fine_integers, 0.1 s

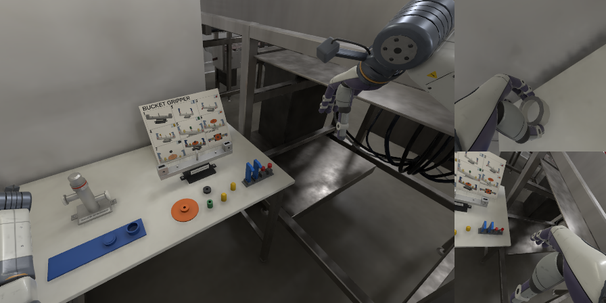R 581 -211 1289, 0 0 -100, 100 0 0, 96, tips 15 -12 123, 21 106 124, 4 106 125, -13 107 122, -28 104 102. L 400 679 892, 1 1 -100, 59 -80 0, 52, tips 15 -13 125, 23 -80 126, 6 -81 126, -10 -40 60, -21 -39 55. Base. Camera 136 6 1539, 78 5 -62, 6 -100 0
58133,-21112,128874,22212,22216,-8,9600,1495,-1202,12307,2111,10564,12424,395,10632,12533,-1254,10667,12163,-2814,10435,10223,39998,67895,89152,-29810,-9815,-109,5229,1503,-1313,12451,2348,-7996,12564,576,-8089,12571,-962,-4011,6026,-2103,-3927,5454,0,0,0

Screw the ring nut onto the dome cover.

58125,-21162,128865,22214,22217,-1,9600,1492,-1200,12307,2112,10562,12425,393,10631,12533,-1256,10666,12164,-2816,10434,10224,39995,67892,90451,-29824,-9813,-72,3742,1526,-2463,12348,2281,-7614,12459,568,-7391,12449,-967,-4023,5869,-2071,-3929,5367,-18,-15,4
